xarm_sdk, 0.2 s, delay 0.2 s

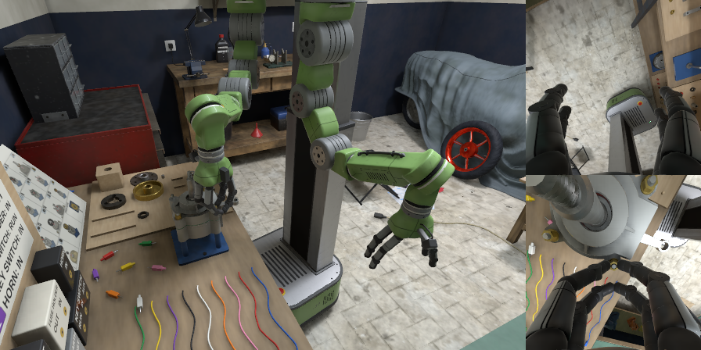R 449 241 162, -1 0 -100, -97 -23 1, 8, tips 18 -11 147, 18 13 147, -18 6 144, -18 -5 144. L 114 573 70, 0 0 -100, 85 -53 0, 126, tips 18 74 147, 18 -74 147, -18 -74 147, -18 74 147. Base. Camera 693 832 645, -47 -71 -52, -83 55 -1
right.set_servo_cartesian([448.8, 241.3, 161.5, 179.6, 0.0, -76.7])
right.set_gripper_position(52)
right.move_thumb(18.2, -10.8, 146.6)
right.move_index(18.4, 12.9, 147.1)
right.move_middle(-18.4, 6.5, 144.2)
right.move_ring(-18.4, -5.3, 144.4)
left.set_servo_cartesian([114.3, 572.8, 70.0, 180.0, -0.2, 58.3])
left.set_gripper_position(850)
left.move_thumb(18.4, 74.0, 146.6)
left.move_index(18.4, -74.1, 146.5)
left.move_middle(-18.4, -74.1, 146.5)
left.move_ring(-18.4, 74.1, 146.5)
base.move(0.0, 0.0, 0.0)

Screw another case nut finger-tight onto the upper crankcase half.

right.set_servo_cartesian([463.4, 239.0, 161.5, 179.9, -0.1, -126.0])
right.set_gripper_position(0)
right.move_thumb(18.4, -0.7, 142.2)
right.move_index(18.4, -2.5, 140.7)
right.move_middle(-18.4, 0.0, 141.2)
right.move_ring(-18.4, 1.2, 141.4)
left.set_servo_cartesian([114.1, 572.8, 70.0, 179.9, -0.2, 58.3])
